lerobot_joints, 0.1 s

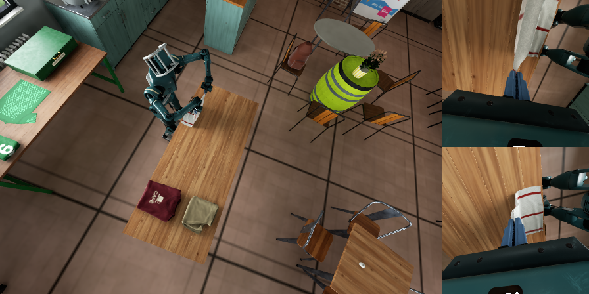R joints 105 37 -96 104 -74 92 -24, 427 -133 1096, -7 0 -100, -100 0 7, 2. L joints 109 36 -101 104 109 -89 -25, 426 133 1095, -7 0 -100, -100 0 7, 2. Torso joints 457. Base. Camera 772 -1033 2724, 1 37 -93, 93 34 15
{"right_j1.pos": 105.2, "right_j2.pos": 36.9, "right_j3.pos": -96.0, "right_j4.pos": 103.6, "right_j5.pos": -74.0, "right_j6.pos": 91.8, "right_j7.pos": -23.9, "right_grip.pos": 2, "left_j1.pos": 109.3, "left_j2.pos": 36.3, "left_j3.pos": -101.4, "left_j4.pos": 103.5, "left_j5.pos": 108.9, "left_j6.pos": -88.6, "left_j7.pos": -25.0, "left_grip.pos": 2, "t1.pos": 456.6, "forward.pos": 0.0, "left.pos": 0.0, "turn_left.pos": 0.0}

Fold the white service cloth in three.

{"right_j1.pos": 102.6, "right_j2.pos": 35.2, "right_j3.pos": -97.1, "right_j4.pos": 99.5, "right_j5.pos": -76.6, "right_j6.pos": 90.1, "right_j7.pos": -26.7, "right_grip.pos": 1, "left_j1.pos": 106.5, "left_j2.pos": 34.6, "left_j3.pos": -102.3, "left_j4.pos": 99.4, "left_j5.pos": 106.4, "left_j6.pos": -87.1, "left_j7.pos": -27.5, "left_grip.pos": 1, "t1.pos": 456.6, "forward.pos": -0.1, "left.pos": 0.1, "turn_left.pos": 0.0}
